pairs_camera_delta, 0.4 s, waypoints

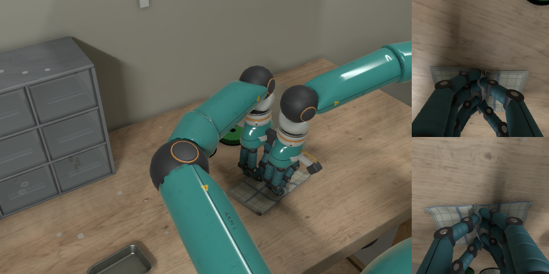R 166 111 984, -5 74 67, -73 43 -53, 0, tips 0 -10 145, 12 5 146, -12 4 147. L 125 82 1020, 9 82 56, 73 -44 53, 0, tips 0 7 146, 12 -8 145, -12 -6 148. Camera 715, -2 -79 -62

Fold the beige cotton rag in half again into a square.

R: position x=+13 y=-51 z=-24 rotation rx=-0.2 ry=+0.2 rz=-0.2 thumb thumb_x=+0 thumb_y=+16 thumb_z=-8 index index_x=+0 index_y=-10 index_z=-5 middle middle_x=+0 middle_y=-14 middle_z=-7 | L: position x=+12 y=-51 z=-24 rotation rx=-0.2 ry=+0.0 rz=+0.1 grip=+1 thumb thumb_x=+0 thumb_y=-18 thumb_z=-9 index index_x=+0 index_y=+10 index_z=-4 middle middle_x=+0 middle_y=+16 middle_z=-7
